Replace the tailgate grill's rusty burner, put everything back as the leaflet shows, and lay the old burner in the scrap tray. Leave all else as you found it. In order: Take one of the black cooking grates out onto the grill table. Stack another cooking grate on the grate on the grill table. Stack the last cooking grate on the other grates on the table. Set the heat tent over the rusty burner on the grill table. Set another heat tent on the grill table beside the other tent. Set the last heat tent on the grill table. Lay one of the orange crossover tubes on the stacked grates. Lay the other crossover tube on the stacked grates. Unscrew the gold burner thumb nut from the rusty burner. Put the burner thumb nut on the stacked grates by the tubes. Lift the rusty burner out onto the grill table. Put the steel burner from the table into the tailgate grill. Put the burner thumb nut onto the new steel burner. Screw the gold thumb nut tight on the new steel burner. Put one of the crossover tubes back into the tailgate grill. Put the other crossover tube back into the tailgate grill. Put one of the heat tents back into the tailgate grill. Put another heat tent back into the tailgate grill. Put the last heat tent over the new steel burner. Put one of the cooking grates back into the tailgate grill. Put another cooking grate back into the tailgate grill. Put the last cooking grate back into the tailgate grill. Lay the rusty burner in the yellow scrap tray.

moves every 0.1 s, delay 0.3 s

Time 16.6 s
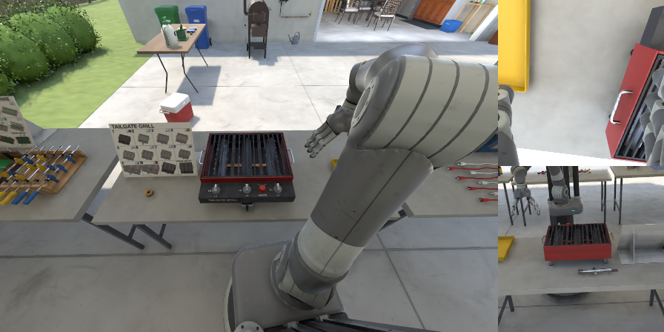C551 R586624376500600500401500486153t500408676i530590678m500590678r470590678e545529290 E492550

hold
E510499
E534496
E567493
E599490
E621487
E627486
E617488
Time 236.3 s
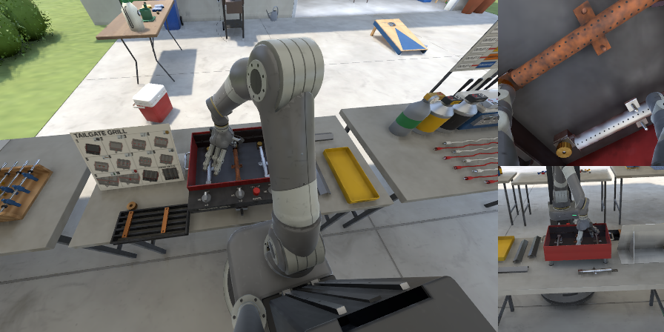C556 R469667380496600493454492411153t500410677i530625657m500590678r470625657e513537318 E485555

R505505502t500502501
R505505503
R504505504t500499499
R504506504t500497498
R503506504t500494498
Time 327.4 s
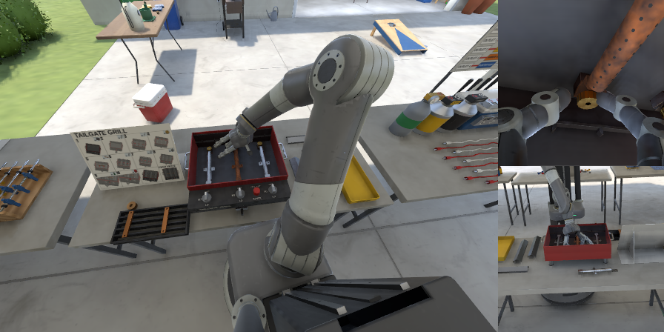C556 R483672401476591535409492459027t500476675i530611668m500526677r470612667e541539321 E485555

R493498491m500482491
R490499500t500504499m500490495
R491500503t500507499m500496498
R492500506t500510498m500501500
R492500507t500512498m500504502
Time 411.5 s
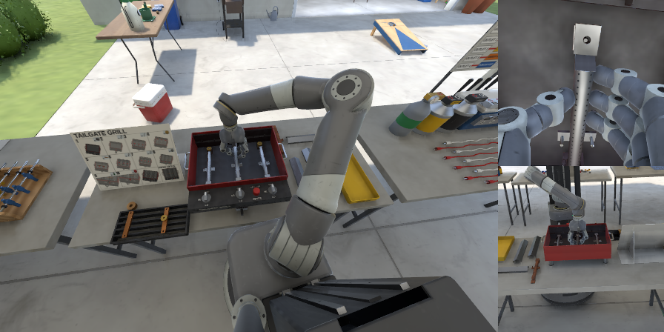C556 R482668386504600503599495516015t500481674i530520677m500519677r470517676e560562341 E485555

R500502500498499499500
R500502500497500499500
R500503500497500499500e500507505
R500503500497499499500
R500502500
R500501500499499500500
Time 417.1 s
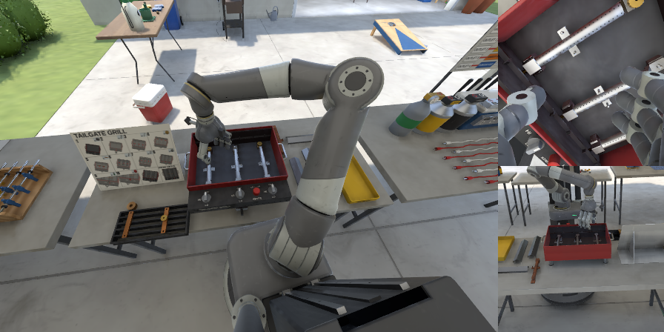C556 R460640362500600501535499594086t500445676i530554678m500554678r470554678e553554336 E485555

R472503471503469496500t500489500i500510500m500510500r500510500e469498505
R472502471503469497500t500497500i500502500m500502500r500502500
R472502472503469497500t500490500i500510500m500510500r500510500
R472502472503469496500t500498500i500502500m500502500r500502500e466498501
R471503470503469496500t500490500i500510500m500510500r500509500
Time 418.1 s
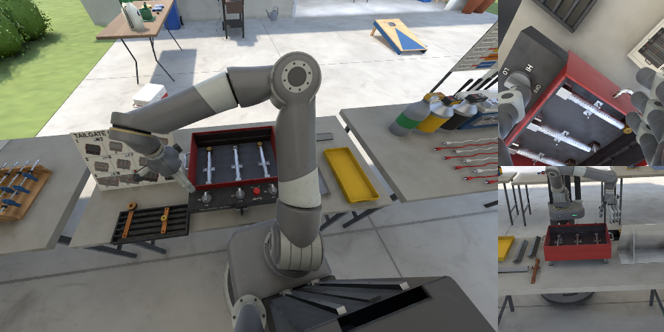C556 R430643331506599514423496564122t500427677i530572679m500572678r470572679e518552338 E485555

R476523467512473501500t500490500i500509500m500509500r500509500
R474523467512473501500t500498500i500501500m500501500r500501500
R476523467511474501500t500490500i500510500m500509500r500510500e463503485
R480522469510476500500i500508500m500508500r500508500
R489514482506485501500t500493500m500507500
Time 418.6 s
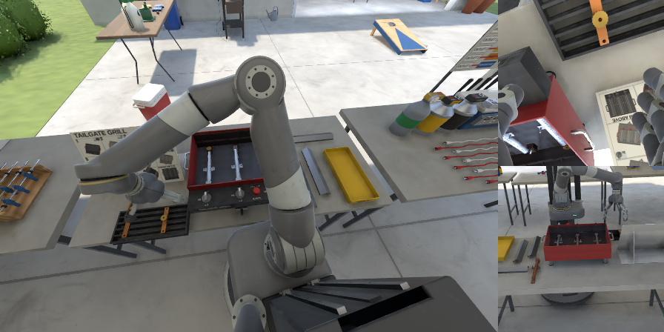C556 R415652314498595531401493514142t500417676i530582678m500582678r470582678e498552331 E485555

R497504494502495501500
R501499500500499501500
hold
R500500500
Ri500505498r500505498
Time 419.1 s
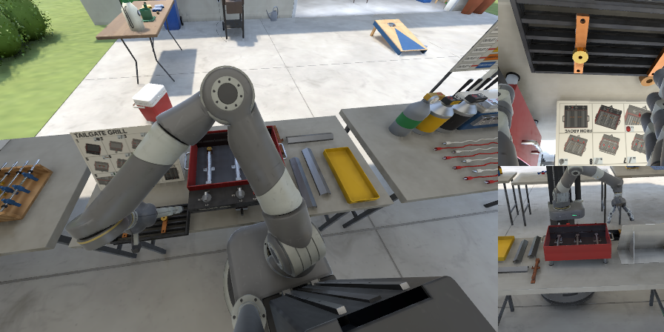C556 R408659304488590541401494484153t500408676i530591678m500591678r470591678e488553327 E485555

Ri500517492r500517492
Ri500521489r500523487
Ri500526483r500520488
Rr500516489
Ri500512491r500514489
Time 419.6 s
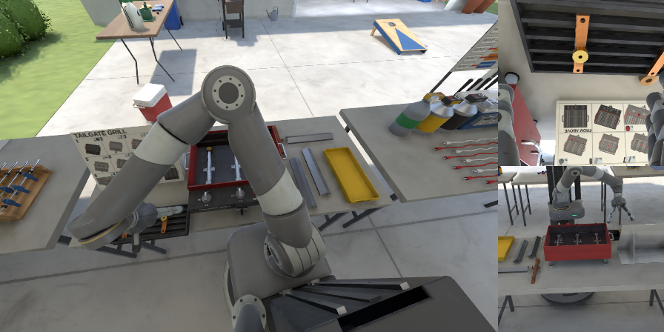C556 R408659304487590541401493484153t500408676i530605672m500591678r470605672e489553327 E485555

Ri500506494
Rr500504496
R500501500t500504499m500496500
R500505500t500509500m500491501
R499510500t500507502i500503497m500488504r500502498
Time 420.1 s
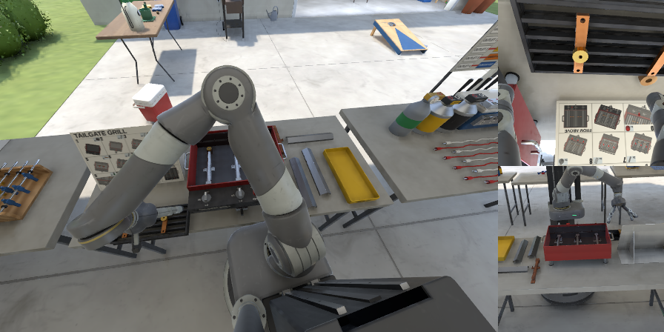C556 R408659304487590541401493484153t500408676i530621660m500591678r470622659e489553327 E485555

R499513500t500500499i500505495m500499499r500504496
R501513500t500506499m500494499
R501513500t500508499m500494498e494509505
R499513499t500510499m500491499
R499513500t500509499m500490499
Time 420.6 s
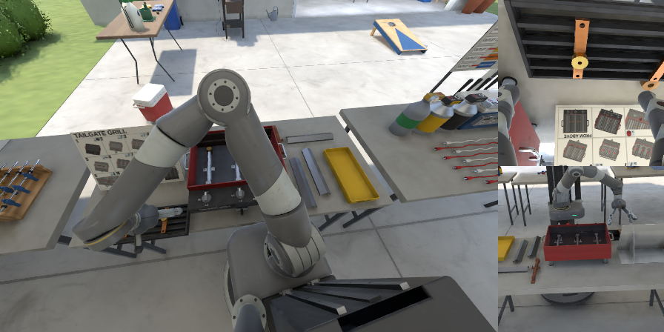C556 R408664304487590541401493484143t500415677i530619662m500581679r470620661e486555328 E485555

R499512501t500507499m500489499
R500510501t500506500m500489500
R500509501t500506500m500487500
R500508501t500507500m500487500
R500508502t500508500m500488500
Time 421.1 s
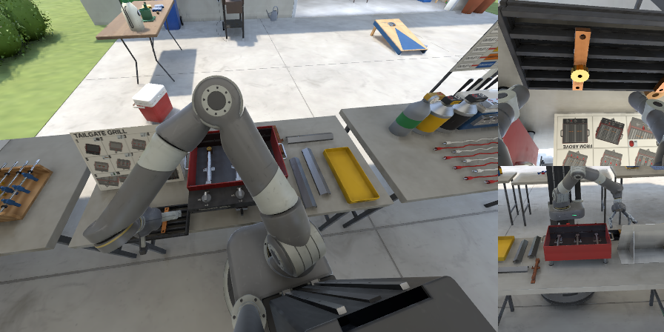C556 R407671304487590541401493484114t500428676i530619662m500565678r470620661e483559329 E485555

R500508502t500509500m500488500
R500508502t500509500m500488500
R500508501t500509500m500488500
R500507500t500510500m500488500
R500506501t500510500m500488500
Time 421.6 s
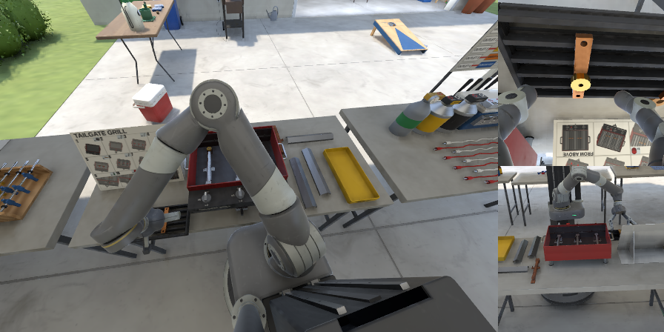C556 R407676305487590541401493484086t500438676i530619662m500547678r470620661e481562330 E485555

R500506501t500510500m500495500
R500504500t500511500m500495500
R500501500t500512500
Rt500512500
Rt500512500
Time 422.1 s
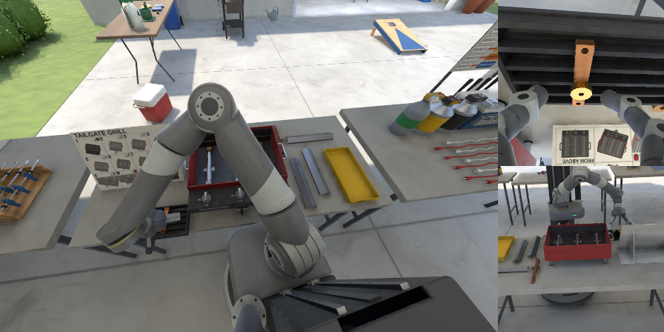C556 R407679306487590541401493484060t500451676i530619662m500534678r470620661e479564331 E485555

Rt500509498i500504496m500485496r500503497
Rt500504499i500506495m500500501r500505496
Rt500506498i500505496m500492498r500504497
R500502499t500502501i500506495m500505502r500505495
R500504499t500503500i500502498m500494499r500502498e498505503
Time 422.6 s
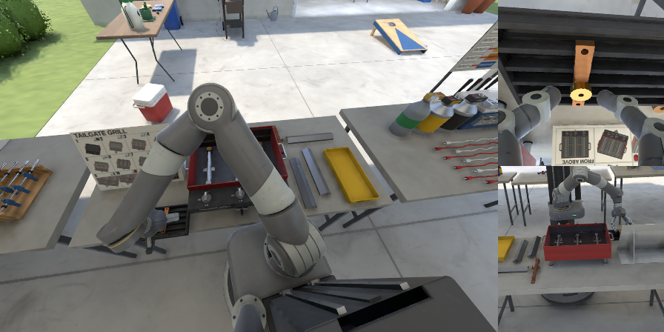C556 R407679306487590541401493484036t500465675i530619662m500524676r470619662e479564331 E485555

R500505500t500511498i500498502m500483495r500498502
R500504500t500501500i500501499m500499500r500502499
R500503499t500501501i500503497m500507502
Ri500503497m500513503
Rt500499501m500507502r500502498
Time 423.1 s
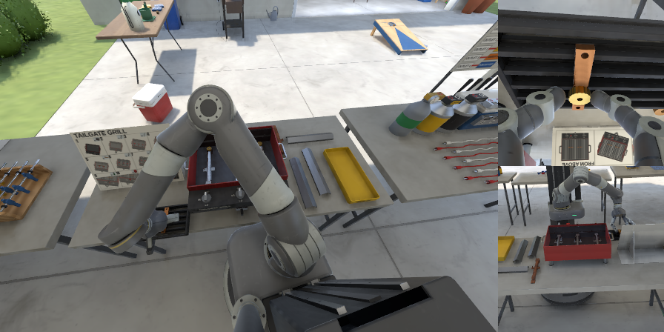C556 R407681306487590541401493484022t500472674i530622660m500517675r470623659e478565331 E485555

Rm500501500r500502498
Rt500501500
hold
Rm500499500r500503497
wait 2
Rt500505500m500495500r500502498
hold
Rt500505500m500495500
Rt500505500m500495500
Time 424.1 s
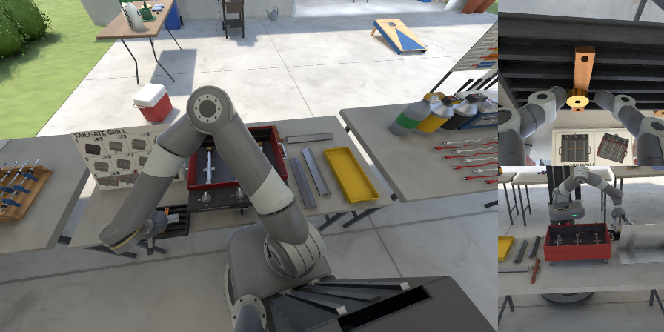C556 R407682305487590541401493484033t500471676i530625657m500527678r470622659e478566331 E485555

Rt500505500m500495500
Rt500499500m500499500
Rt500507497i500497502m500489496r500502498
Rt500515494i500493506m500477490r500498501
Rt500521491i500493506m500469485r500494505
Ri500492506m500471486r500493506
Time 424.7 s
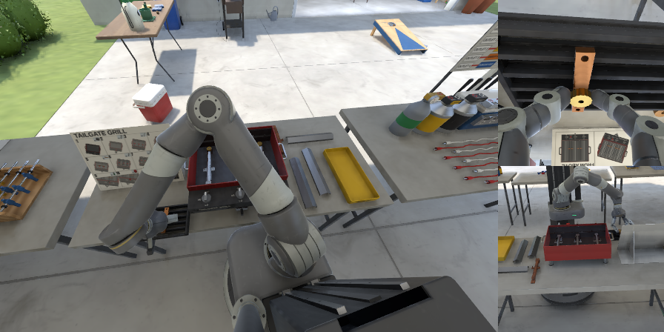C556 R407681305487590541401493484021t500476676i530624657m500520678r470621660e478565331 E485555

Rt500520492i500492506m500471486r500494504
R500497500i500492506r500495504
R500493500i500492505r500495503
R500484500i500492505m500470486r500494504
R501472500i500492505
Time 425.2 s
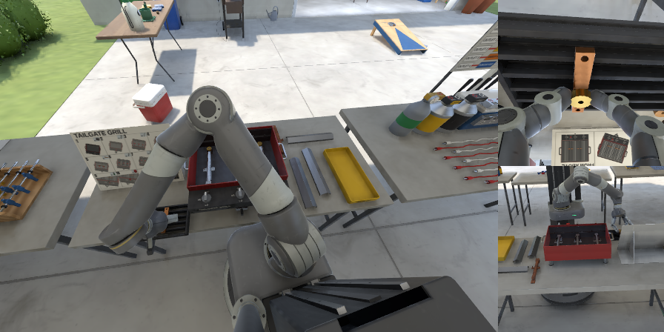C556 R407681305487590541401493484018t500478675i530612666m500519677r470611668e478565331 E485555

R505463505500499500500i500492505r500495503e523480498
R511461514500498500500i500492504r500497501
R515462521500497500500
R516463522500497500500i500496502r500498501e541479501
R519468524500497499500i500496501r500495502
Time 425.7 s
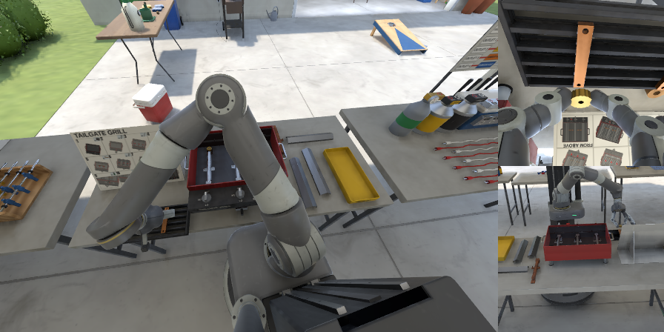C556 R409666308486590541402493483018t500478675i530600674m500519677r470603673e489556330 E485555

R524477531500496499500
R527482536500495500500e551493507
R529484537500495500500r500496502
R529485537500495499500
R529484536501496499500e550502502
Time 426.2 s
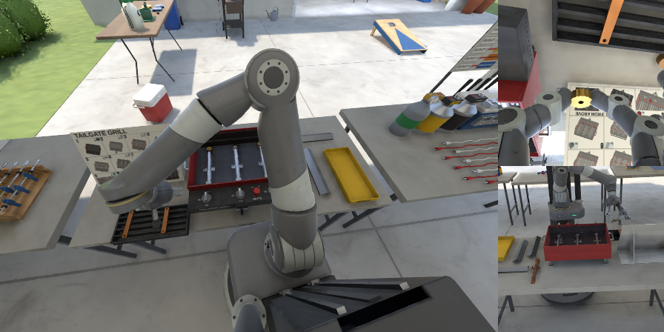C556 R421650324483590539404492475018t500478675i530594676m500519677r470598675e516547333 E485555

R530488536501496500500
R531495537500495500500
R530499536500495499500
R530499535501495499500
R530499535501495500500e541513499
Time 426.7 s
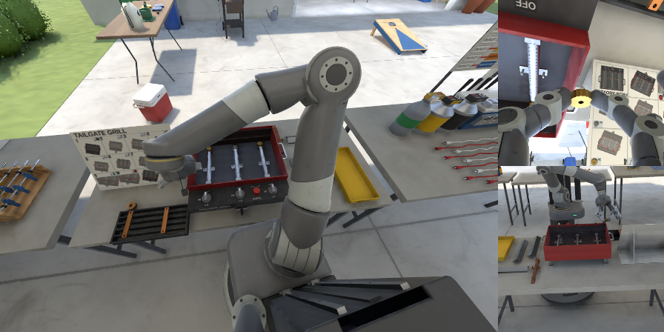C556 R438643344479591537407492465018t500478675i530594676m500519677r470595676e545549334 E485555

R531500536500495500500
R531501538500495500500
R531500537501495500500
R532499536501496500500e532516493
R532500536500496499500
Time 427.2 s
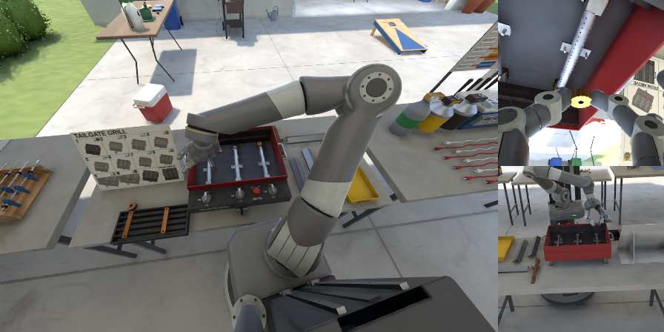C556 R455643364475591534411492455018t500478675i530594676m500519677r470595676e568557332 E485555

R528504532500495499500
R521510527500495500500
R516515525500496500500
R515517525501496500500e510517505
R515517524501496500500
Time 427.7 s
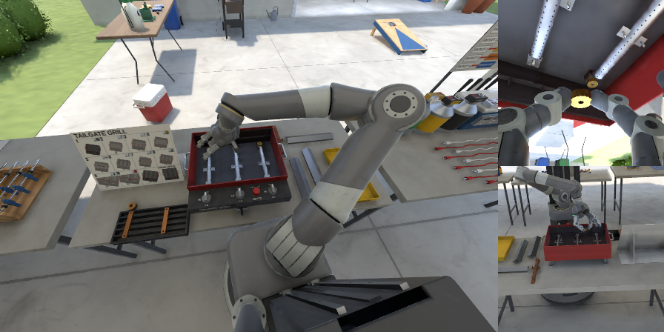C556 R470645382472591532416493446018t500478675i530594676m500519677r470595676e582566330 E485555

R516518524500496500500
R513519522500497500500
R508522518501497500500
R505524516501498500500e502516509
R505524515500498500500
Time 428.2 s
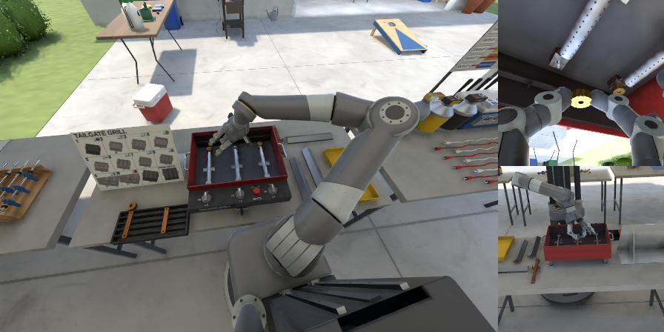C556 R478655395469591529420492440018t500478675i530594676m500519677r470595676e587575332 E485555

R504521511
R502517505
R500511501501500500500
R500505500
hold
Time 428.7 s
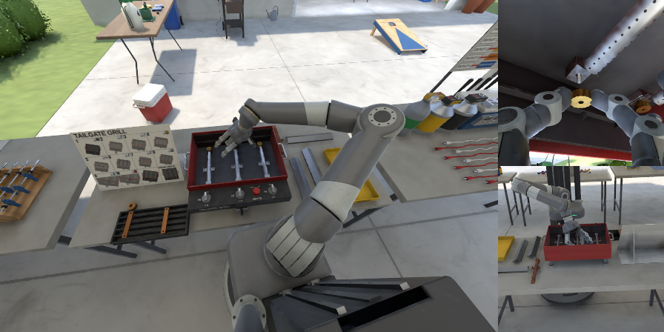C556 R480668402468591528422492437018t500478675i530594676m500519677r470595676e588582337 E485555

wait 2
R499501500
R499503500
R500504500
R500504499
R500503499500499500500
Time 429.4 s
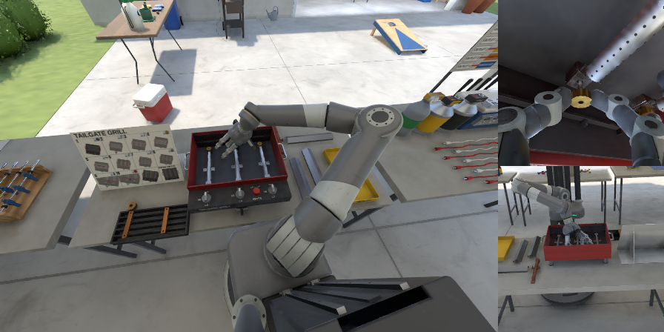C556 R480669402468590529422493437018t500478675i530594676m500519677r470595676e587583337 E485555

R500502500500498500500e502505501
hold
hold
hold
R500501500500498500500t500525489i500501500m500463481
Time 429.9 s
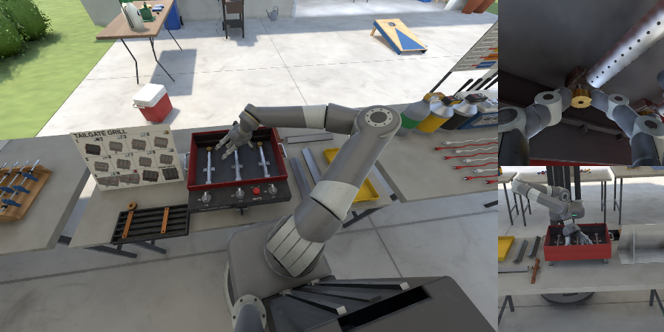C556 R480671402468590528424493436018t500478675i530594676m500519677r470595676e588585338 E485555

R500502500500496500500t500526488m500461479
R500502500500497500500
R500502500
R499501499500504500500
R499500499500510500500
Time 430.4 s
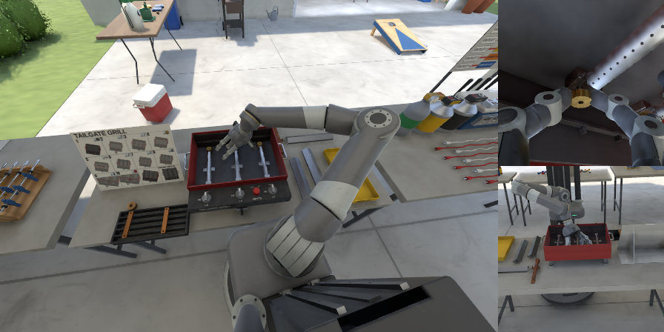C556 R480672402467590527426493433017t500478675i530595676m500519677r470595676e588585338 E485555

R498500499500513500500
R498500499500514500500e492494503
R498500499500514500500
R498500499500513500500
R498500499500513500500
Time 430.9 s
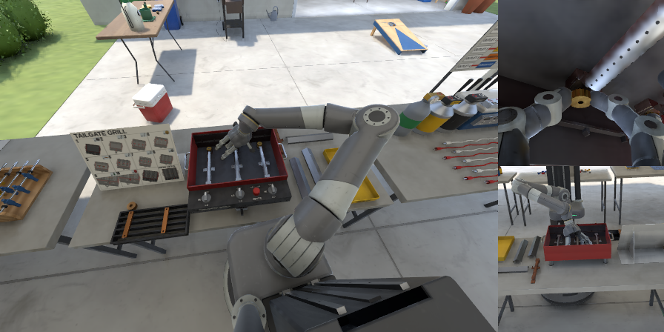C556 R480672402471590532417493445017t500478675i530595676m500518677r470595676e585582339 E485555

R498500499500514500500
R499500499500514500500
R499501499500513500500e491497505
R499500499500508500500
hold
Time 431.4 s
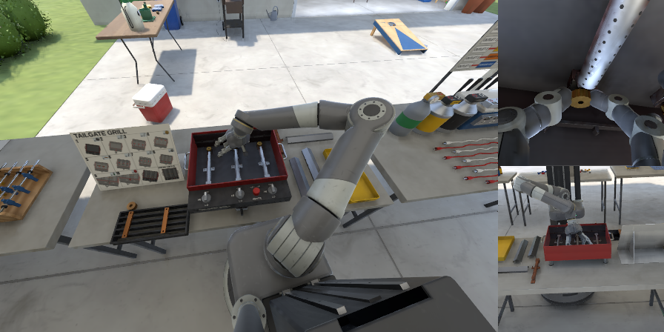C556 R480672402481590538405493469017t500478675i530595676m500519677r470595676e580578340 E485555

hold
Rt500520492m500470486
Rt500507497m500489496
Rt500499500m500501500
Rt500498500m500502500
Rt500497500m500503500
Rt500497500m500504500
Rt500493500i500514493m500507500r500515492
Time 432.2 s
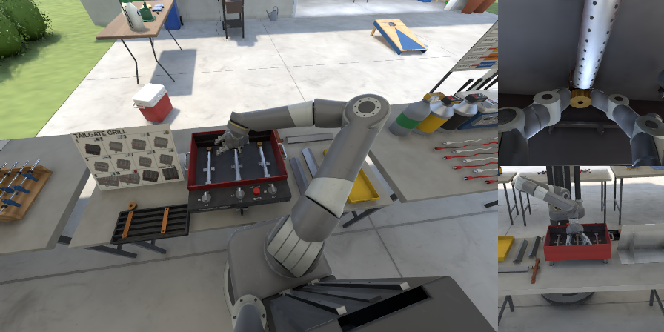C556 R480672402484590540403493478021t500476675i530595676m500521678r470595676e578578341 E485555

Ri500517491r500519489
Rt500496500i500517490r500519489
Ri500516489r500516489
R500500500500499500500i500513490r500512491
R500500500500493500500i500510492r500508493
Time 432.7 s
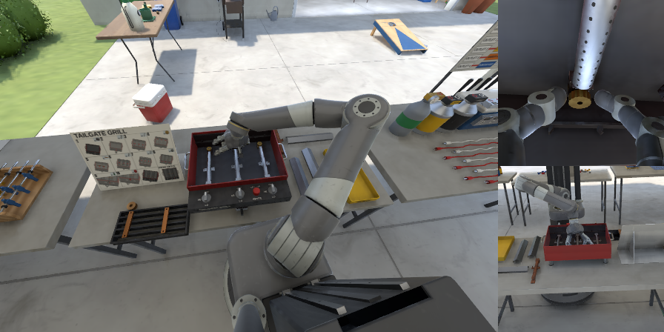C556 R480672401484590540403493478035t500469675i530610668m500528678r470612667e578578341 E485555

R501499500500486500500
R502498501500483500500
R501499501500483500500r500503497
R500500501500483500500i500501499e513512497
R501500501500483500500r500504496
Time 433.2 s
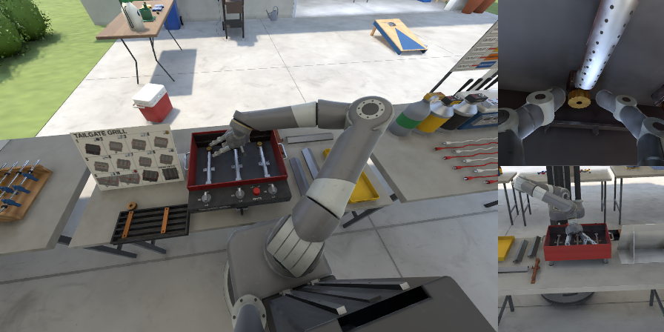C556 R480672402478590537408493461036t500469675i530624658m500528678r470622660e582579339 E485555

R501500501500483501500
R501500501500485501500
R501500501500491500500
hold
hold
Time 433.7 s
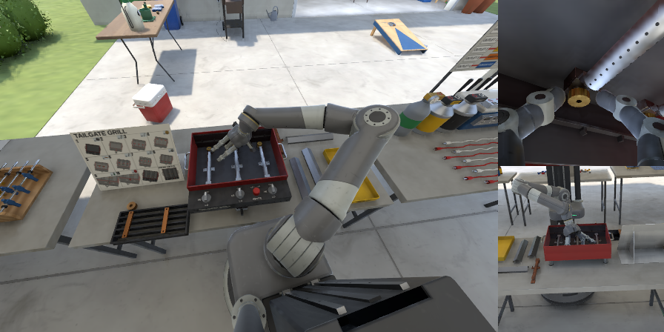C556 R480672402467590528425493434036t500469675i530624657m500528678r470622660e588585338 E485555

Rt500503500m500497500r500503497
Rt500504500m500496500
hold
Rt500504500m500496500
Rt500504500m500496500
Rt500504500
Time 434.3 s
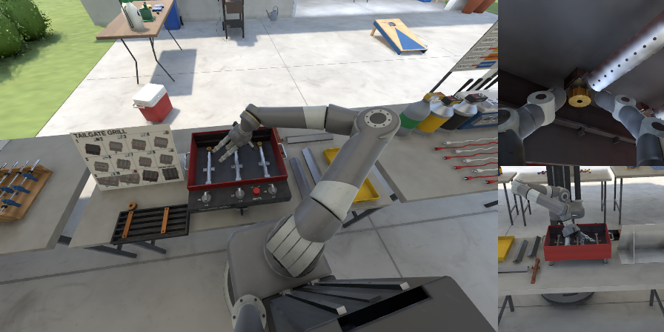C556 R480672402467590527427493432031t500472675i530624657m500525678r470621660e588585338 E485555

Rt500499500m500496500
Rm500496500
R500500499500501500500t500500501m500501500
R500500499500506500500t500511497i500497503m500487495r500502498
R500501500500511500500t500522492i500493506m500471486r500498501
R499501499500513500500t500528487i500493506m500460478r500495504
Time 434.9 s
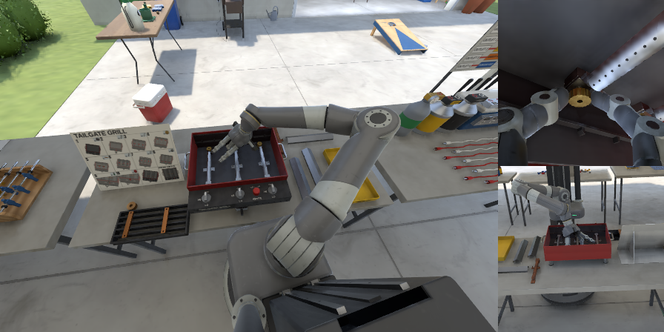C556 R480672402467590527427493432024t500473676i530624657m500520678r470621660e588585338 E485555

R499500499500513500500i500492506m500462479r500493505e493494502
R499500499500513500500t500527488i500492506m500462479r500495504
R499499499500514500500i500492506r500497502
R499499499500514500500t500526489i500492505r500499500
R499499499500513500500i500492505
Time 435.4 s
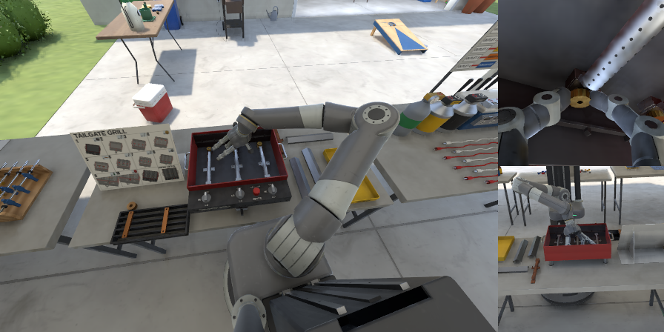C556 R480672402473590534414493449018t500477675i530616664m500518677r470611668e584581339 E485555

R499498499500511500500i500492505r500501499
R499497499500509500500i500492505e493497503
R499497499500507500500i500492504
R499496499500505500500
hold
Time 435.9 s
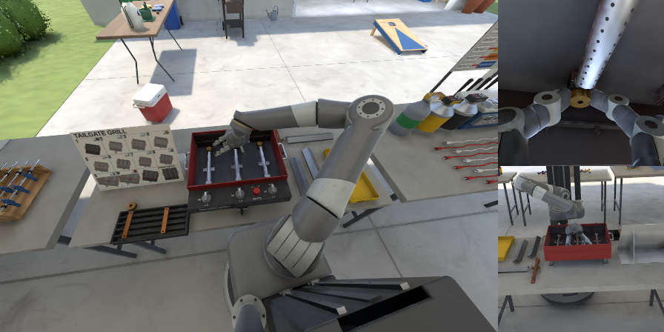C556 R480672402482590539404493471018t500477675i530604672m500518677r470603673e579577340 E485555

Ri500496501
R500496499500500500500
hold
Rt500520492m500470486r500504498
R500498499500499500500t500507498i500501500m500489497r500501499
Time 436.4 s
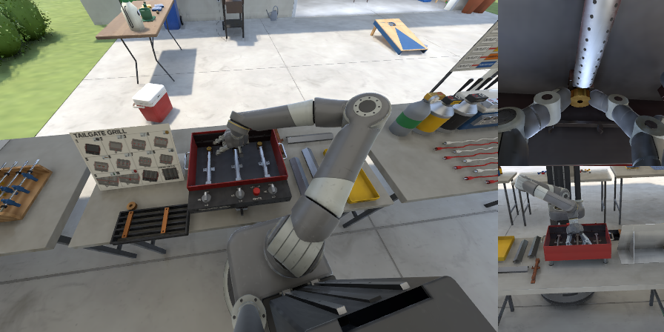C556 R480672401484591540403493478018t500477675i530594676m500518677r470603673e578577341 E485555

R500499499500498500500t500499500m500501500r500501500
R501499499500494500500t500498500m500502500r500499501
R500500500500491500500t500497499m500503499r500496503
R496499504500494500500m500503499
R492499507t500498500i500504498m500503500r500502499
R490500500r500505497
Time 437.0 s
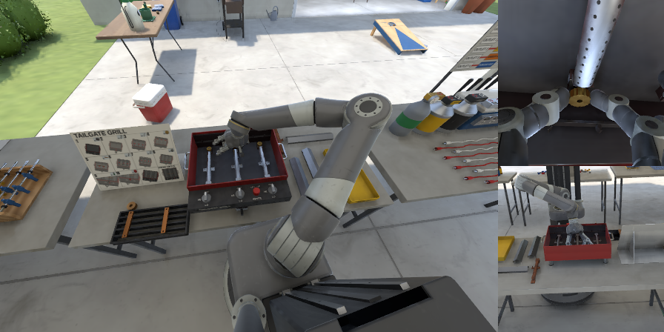C556 R480672402482590539405493471023t500474676i530595676m500520677r470604673e580577340 E485555

R490500492
R494501490t500503499m500501500e499502502
R498502491
R500502492t500510497
R499502492t500512497
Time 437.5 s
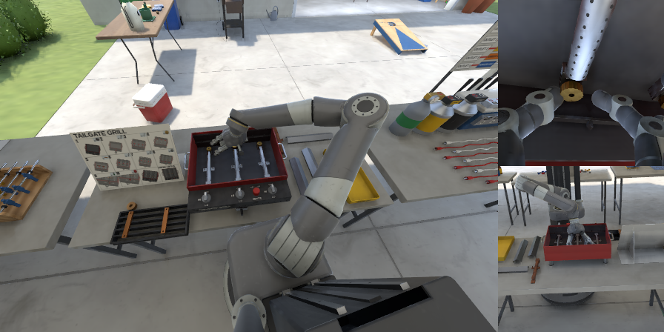C556 R476671402481590539406494468035t500465677i530599674m500523677r470605672e577577342 E485555

R497501493t500513497
R496501493t500514496
R496501493t500516496
R495500493t500517495
R494500493t500518495
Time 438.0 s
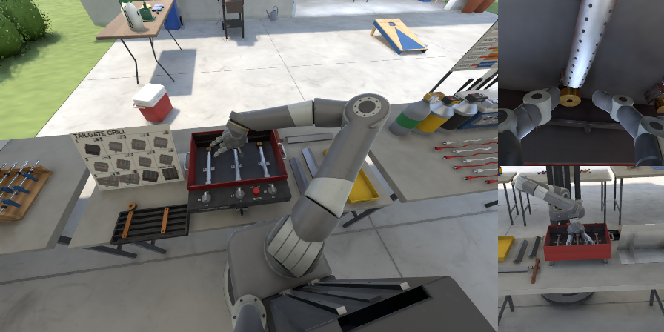C556 R477671400481590538405494468036t500464677i530599674m500524677r470606672e578577341 E485555

R493501494t500520495
Rt500521494
Rt500522494
Rt500522494
Rt500522493
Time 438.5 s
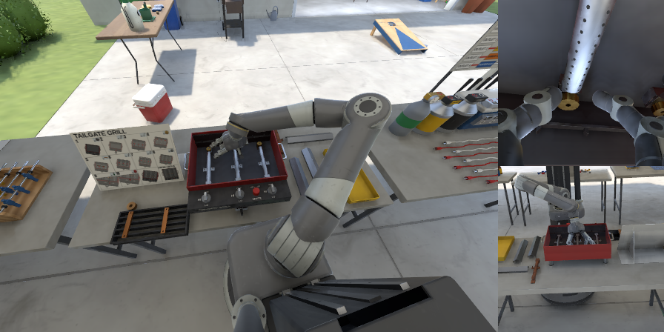C556 R477672398481591538405494469035t500466676i530599674m500524677r470606672e578577341 E485555

Rt500522493
Rt500522493
Rt500523493
hold
R492499500
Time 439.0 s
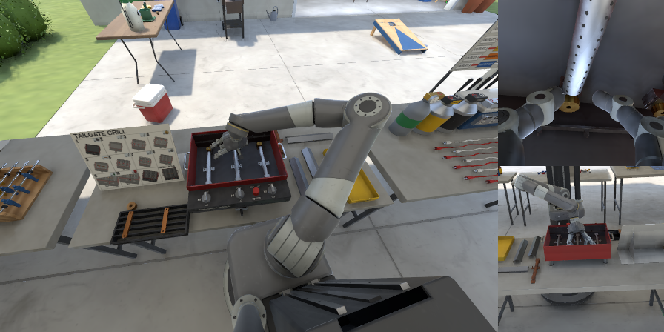C556 R477672397482591538405494470031t500469676i530599674m500524677r470606672e578576341 E485555

R498499500t500522493
R504498501
R508498505t500519493
R509499510t500514494
R509500513t500508496
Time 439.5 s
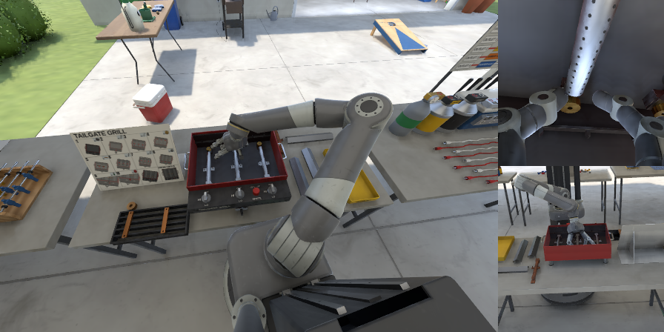C556 R479672397482591538405494469025t500476675i530599674m500524677r470606672e580576339 E485555

R509499513t500502498e508506498
R506499511t500497501
R503501509t500493503m500494499
R502501506t500489504m500490498
R503501505t500488504m500488497
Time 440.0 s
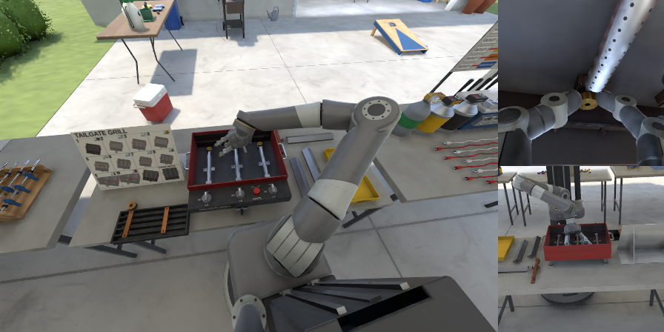C556 R484671402480590538406493467019t500489669i530599674m500531679r470606672e584578338 E485555

R504501505t500490503m500486497
R505501505m500484496
Rm500482496
R506501503m500480495
Rm500479494
